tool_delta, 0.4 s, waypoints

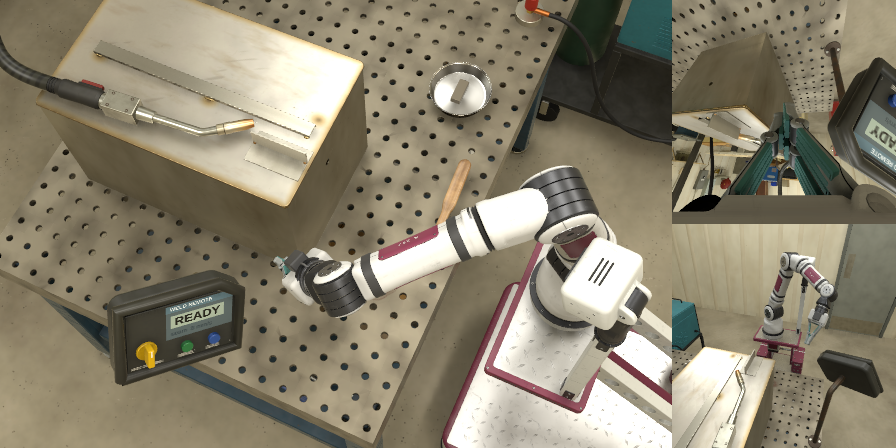R -178 1538 600, -42 78 47, -67 8 -73, 0. Camera 1976, -5 91 40, 100 6 0

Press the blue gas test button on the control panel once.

R540642465513450519500
